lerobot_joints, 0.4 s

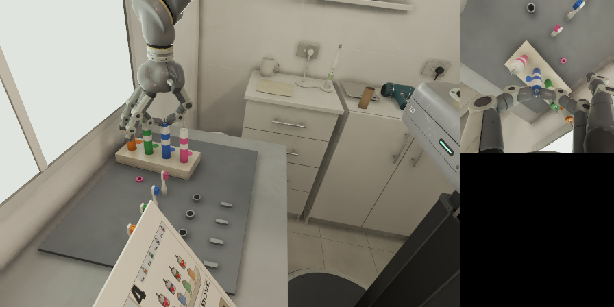R joints 13 54 0 81 -13 52 -67, 688 -142 157, 0 0 -100, 76 64 0, 10, tips 0 -19 158, 30 100 174, 0 14 160, -30 101 174. Torso joints 904. Base. Camera 429 451 523, 9 -81 -58, -98 -18 10
{"j1.pos": 12.7, "j2.pos": 54.3, "j3.pos": -0.2, "j4.pos": 80.7, "j5.pos": -13.2, "j6.pos": 52.3, "j7.pos": -67.2, "grip.pos": 7, "thumb_x.pos": 0.0, "thumb_y.pos": -19.2, "thumb_z.pos": 158.5, "index_x.pos": 30.3, "index_y.pos": 100.0, "index_z.pos": 173.8, "middle_x.pos": 0.0, "middle_y.pos": 14.1, "middle_z.pos": 160.0, "ring_x.pos": -30.3, "ring_y.pos": 100.5, "ring_z.pos": 173.9, "t1.pos": 904.4, "forward.pos": 0.0, "left.pos": 0.0, "turn_left.pos": 0.0}

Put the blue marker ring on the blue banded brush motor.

{"j1.pos": 12.7, "j2.pos": 54.3, "j3.pos": -0.2, "j4.pos": 80.7, "j5.pos": -13.2, "j6.pos": 52.3, "j7.pos": -67.2, "grip.pos": 16, "thumb_x.pos": 0.0, "thumb_y.pos": -25.5, "thumb_z.pos": 158.5, "index_x.pos": 30.3, "index_y.pos": 112.5, "index_z.pos": 166.3, "middle_x.pos": 0.0, "middle_y.pos": 22.6, "middle_z.pos": 160.0, "ring_x.pos": -30.3, "ring_y.pos": 113.0, "ring_z.pos": 166.4, "t1.pos": 904.4, "forward.pos": 0.0, "left.pos": 0.0, "turn_left.pos": 0.0}
